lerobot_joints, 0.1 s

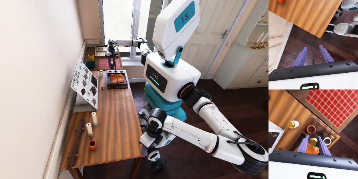R joints 91 118 -94 89 -91 87 49, 177 -689 114, 0 0 -100, -98 -21 0, 39. L joints 116 70 -110 130 -80 88 -12, 340 280 178, 0 0 -100, -94 -33 0, 55. Torso joints 330. Base. Camera 601 499 837, -41 -65 -64, -88 47 9
{"right_j1.pos": 91.5, "right_j2.pos": 117.6, "right_j3.pos": -94.5, "right_j4.pos": 88.6, "right_j5.pos": -90.7, "right_j6.pos": 86.6, "right_j7.pos": 48.7, "right_grip.pos": 30, "left_j1.pos": 116.3, "left_j2.pos": 69.5, "left_j3.pos": -110.3, "left_j4.pos": 129.6, "left_j5.pos": -80.2, "left_j6.pos": 87.8, "left_j7.pos": -12.4, "left_grip.pos": 43, "t1.pos": 330.3, "forward.pos": 0.0, "left.pos": 0.0, "turn_left.pos": 0.0}

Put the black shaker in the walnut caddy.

{"right_j1.pos": 90.5, "right_j2.pos": 122.6, "right_j3.pos": -98.4, "right_j4.pos": 90.4, "right_j5.pos": -90.3, "right_j6.pos": 82.3, "right_j7.pos": 58.4, "right_grip.pos": 0, "left_j1.pos": 116.3, "left_j2.pos": 69.5, "left_j3.pos": -110.3, "left_j4.pos": 129.6, "left_j5.pos": -80.2, "left_j6.pos": 87.8, "left_j7.pos": -12.4, "left_grip.pos": 43, "t1.pos": 330.4, "forward.pos": 0.0, "left.pos": 0.0, "turn_left.pos": 0.0}
